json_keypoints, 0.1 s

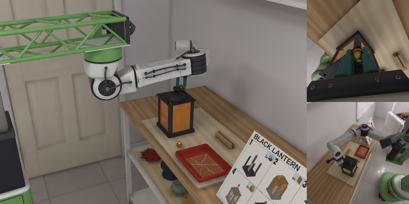R 830 258 213, 0 0 -100, 86 -51 0, 24. Base. Camera -63 -1166 949, 41 80 -44, 89 -46 -1
{"arm": {"points": [829.6, 257.6, 332.8, 810.6, 269.0, 212.8, 848.6, 246.3, 212.8]}, "base": [0.0, 0.0, 0.000]}

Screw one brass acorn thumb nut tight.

{"arm": {"points": [830.0, 257.7, 333.4, 824.5, 266.3, 213.4, 835.3, 249.1, 213.4]}}
